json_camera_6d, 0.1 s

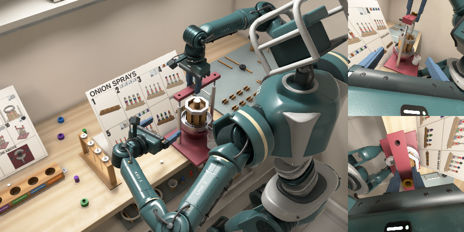R 70 -102 1298, 1 73 69, -65 -51 55, 30. L -35 39 1236, 58 -39 72, 81 37 -45, 109. Base. Camera 1057, -3 -74 -67
{"right": {"position": [0.070, -0.102, 1.298], "rotation": [-0.756, 0.458, -0.468, -0.655, -0.513, 0.555], "gripper": 0.030}, "left": {"position": [-0.035, 0.039, 1.236], "rotation": [0.092, -0.842, -0.532, 0.811, 0.373, -0.451], "gripper": 0.109}, "base": [0.000, 0.000, 0.000]}

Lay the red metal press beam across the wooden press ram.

{"right": {"position": [0.071, -0.100, 1.298], "rotation": [-0.755, 0.461, -0.466, -0.655, -0.513, 0.554], "gripper": 0.000}, "left": {"position": [-0.035, 0.039, 1.236], "rotation": [0.092, -0.842, -0.532, 0.811, 0.374, -0.450], "gripper": 0.109}, "base": [0.000, 0.000, 0.000]}
